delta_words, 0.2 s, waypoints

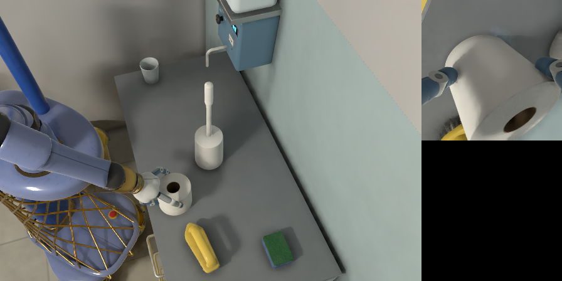R -134 1090 531, 50 84 20, 78 -54 32, 98, tips 0 -49 148, 56 26 147, -55 25 147. Camera 1161, 0 83 56, 100 0 0

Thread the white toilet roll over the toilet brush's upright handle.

R left 1 down 2 tipaway 0 close 12t500486500i490501501m510501501
